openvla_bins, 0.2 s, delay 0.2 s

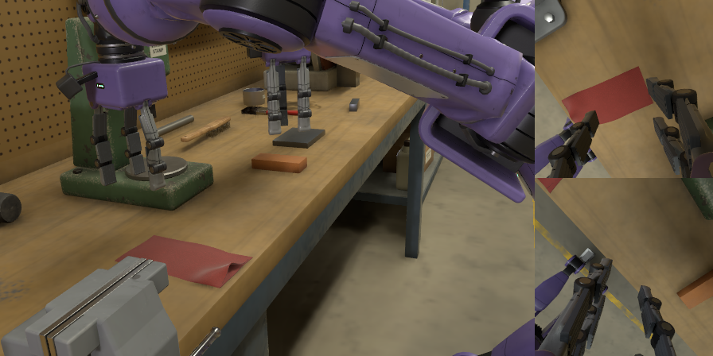R 33 -109 946, 5 94 34, -21 -32 92, 44. L -192 -9 776, 5 94 34, -77 -18 62, 70. Camera 394, -5 -94 -34

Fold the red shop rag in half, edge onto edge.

done
